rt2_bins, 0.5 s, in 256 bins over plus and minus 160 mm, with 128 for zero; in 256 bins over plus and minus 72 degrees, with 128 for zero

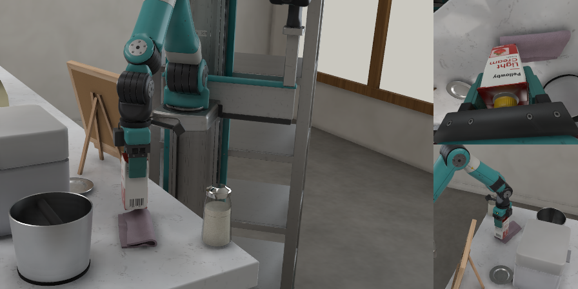R 665 -103 1050, 0 0 -100, 87 49 -1, 55. Camera 1817 310 1524, -93 -18 -32, -21 98 5

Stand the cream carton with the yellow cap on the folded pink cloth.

0 143 137 108 129 128 120 122
